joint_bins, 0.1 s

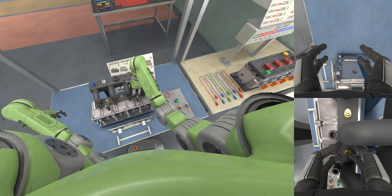R joints -22 16 23 74 129 155 133, 490 26 248, -15 20 -97, 98 17 -12, 15, tips 18 -11 147, 18 21 149, -18 23 149, -18 -11 146. L joints 52 -16 65 58 129 137 -93, 337 515 238, 0 0 -100, 98 18 0, 84, tips 18 50 146, 18 -50 147, -18 -50 147, -18 50 147. Torso joints 814. Base. Camera 102 -12 920, 44 -6 -89, -14 -99 0

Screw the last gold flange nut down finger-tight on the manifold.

128 128 130 125 124 131 125 0 128 128 128 128 126 127 128 126 127 128 128 128 128 128 128 128 128 128 128 171 128 128 128 128 128 128 128 128 128 128 128 128 128 128 128 128
